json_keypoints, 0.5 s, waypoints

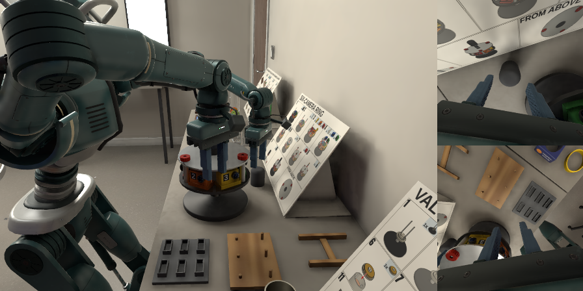R 419 -188 209, 0 1 -100, -71 -70 0, 36. L 561 116 91, -1 0 -100, -51 -86 0, 62. Base. Camera 424 -774 505, 1 93 -37, 100 -2 -2
{"right": {"points": [418.8, -188.3, 329.2, 438.4, -168.0, 209.3, 398.9, -207.1, 209.1]}, "left": {"points": [561.8, 116.6, 210.8, 540.2, 81.0, 91.0, 581.9, 151.8, 90.6]}, "base": [0.0, 0.0, 0.000]}

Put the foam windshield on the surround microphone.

{"right": {"points": [416.8, -205.9, 316.4, 436.4, -186.3, 196.4, 396.8, -225.4, 196.4]}, "left": {"points": [561.9, 117.0, 206.7, 541.1, 81.2, 86.8, 582.8, 152.0, 86.6]}, "base": [0.1, 0.0, 0.000]}
